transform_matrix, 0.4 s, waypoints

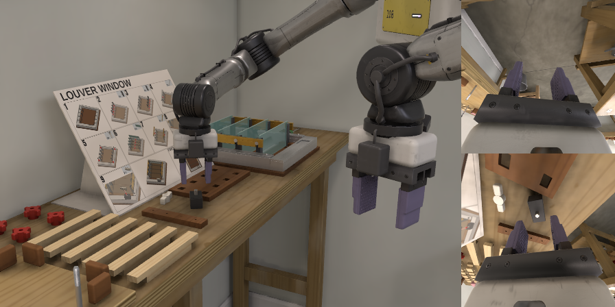R 491 -116 72, 0 0 -100, -100 -1 0, 42. L 266 400 195, 0 1 -100, -57 82 1, 52. Base. Camera 527 1003 453, -10 -95 -28, -99 10 0
right matrix: 0.011 -1.000 0.002 0.491 -1.000 -0.011 0.001 -0.116 -0.001 -0.002 -1.000 0.072; gripper: 0.042
left matrix: -0.818 -0.575 0.002 0.266 -0.575 0.818 0.009 0.400 -0.007 0.006 -1.000 0.195; gripper: 0.052
base: 0.000 0.000 0.000

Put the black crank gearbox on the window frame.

right matrix: 0.011 -1.000 0.001 0.492 -1.000 -0.011 0.001 -0.115 -0.001 -0.001 -1.000 0.068
